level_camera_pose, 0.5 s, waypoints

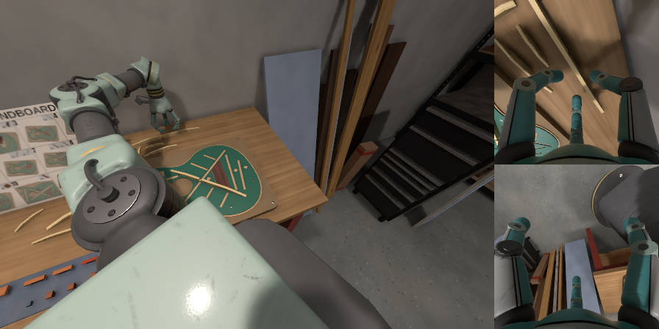R 430 311 -71, 0 100 0, -91 0 42, 142, tips 0 -82 147, 71 41 147, -71 41 147. L -371 475 630, -7 100 -3, -41 0 91, 48, tips 0 32 146, 27 -16 146, -28 -16 147. Base. Head 45 50. Camera 531, 0 77 64, 100 0 0
R608578232500600500409500542142t500500500i500500500m500500500 L407619407493600497459500591048t500500500i500500500m500500500 B500500500 E500500

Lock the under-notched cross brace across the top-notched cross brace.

L400620404500600500458500591048
